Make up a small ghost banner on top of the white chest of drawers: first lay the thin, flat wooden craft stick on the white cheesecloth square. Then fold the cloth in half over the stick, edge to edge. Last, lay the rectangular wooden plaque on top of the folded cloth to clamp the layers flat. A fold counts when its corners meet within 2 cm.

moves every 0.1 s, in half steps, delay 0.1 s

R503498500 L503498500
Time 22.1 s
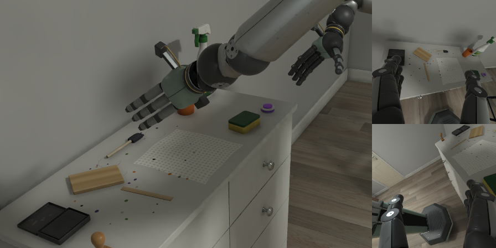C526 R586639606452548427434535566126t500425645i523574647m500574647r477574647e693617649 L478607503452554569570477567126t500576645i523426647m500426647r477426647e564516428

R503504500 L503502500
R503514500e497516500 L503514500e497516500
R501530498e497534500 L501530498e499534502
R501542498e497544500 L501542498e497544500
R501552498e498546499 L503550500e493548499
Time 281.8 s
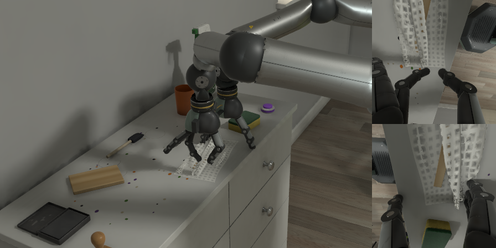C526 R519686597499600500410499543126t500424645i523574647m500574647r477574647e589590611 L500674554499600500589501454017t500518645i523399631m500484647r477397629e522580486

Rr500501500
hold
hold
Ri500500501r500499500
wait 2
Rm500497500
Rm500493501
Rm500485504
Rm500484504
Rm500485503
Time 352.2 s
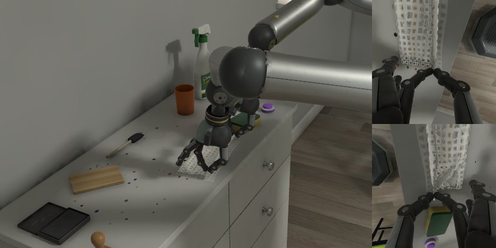C526 R525680598477596514413473541000t500491646i523577645m500507648r477577645e599582625 L504680550484598511588519457000t500507645i523422645m500491648r477422645e521584473

R506508500 L515508489503494505500
R506508502498500499500 L512506492503496505500
R506508502498500499500 L509506492503496503500e501500493
R504506501498500499500 L507506495503498503500
R504506501 L506504500
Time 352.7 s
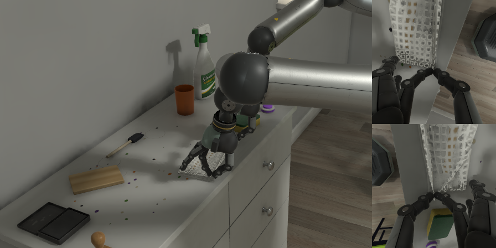C526 R526683598479597513412475541000t500491646i523577645m500507648r477577645e598583626 L506683548480597513589524462000t500507645i523422645m500491648r477422645e521584470

L504502498
L503500500
L503500500500498500500
hold
hold
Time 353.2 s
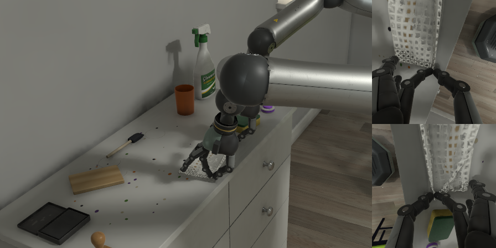C526 R526683599479597513412476541000t500491646i523577645m500507648r477577645e598584626 L506683547479597513589524462000t500507645i523422645m500491648r477422645e521585469

hold
hold
hold
hold
hold
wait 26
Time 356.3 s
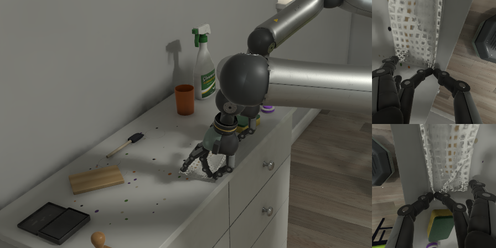C526 R526683599479597513412476541000t500491646i523577645m500507648r477577645e598584626 L506683547479597513589524462000t500507645i523422645m500491648r477422645e521585469

hold
hold
hold
hold
hold
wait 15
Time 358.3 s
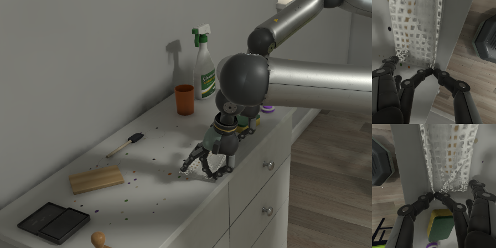C526 R526683599479597513412476541000t500491646i523577645m500507648r477577645e598584626 L506683547479597513589524462000t500507645i523422645m500491648r477422645e521585469

hold
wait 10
R499492502 L499490502499502502500
R496482505501498498500 L495480503499504502500
R491468508501496498500 L488466508499508502500
R484456510500496500500 L480456512499510502500
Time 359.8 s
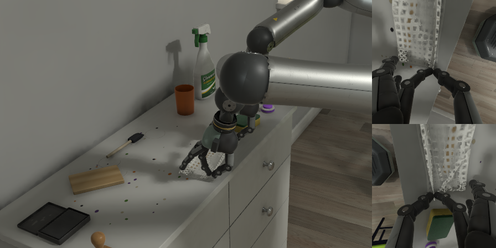C526 R525681599480597513412476540000t500491646i523577645m500507648r477577645e598582625 L505681548479597513588524460000t500507645i523422645m500491648r477422645e521583470

R478452513500496500500 L471450515499510502500
R473452516502496501500 L467452517497510503500
R465454517 L460452519499510504500
R459458520503498503500e488484471 L457454524500508506500e505478522
R455462522505498504500e486486467 L452460525500508506500e505480528
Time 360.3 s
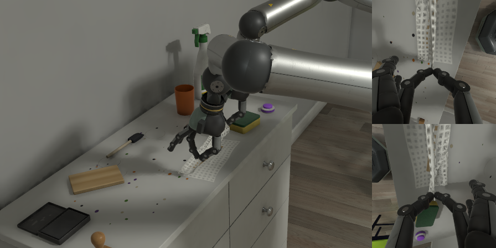C526 R517669603479597513411475537000t500491646i523577645m500507648r477577645e597577620 L495668552478597514584526452000t500507645i523422645m500491648r477422645e522577473

R452468525503496505500e483496467 L450466528502508507500e502486528
R450476528505496507500 L447474529504506508500
R447482529506496508500 L446480530502504510500
R450494526506496508500 L448492527502504510500
R455504522506498508500 L457502524504504508500
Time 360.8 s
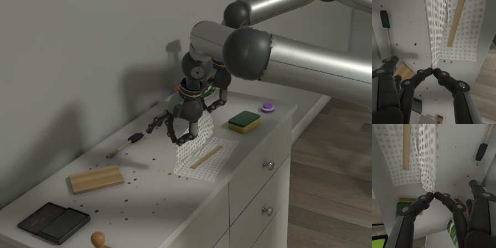C526 R502662610473595517411469533000t500491646i523577645m500507648r477577645e592578612 L480661560473595517579532447000t500507645i523422645m500491648r477422645e523576480

R467514517505500507500 L466514518505502507500
R480518512503498505500 L478518513505500507500
R500516503502498504500 L500514500
R522510492502500504500 L522506492
R540500484 L538498483500500503500e501494480
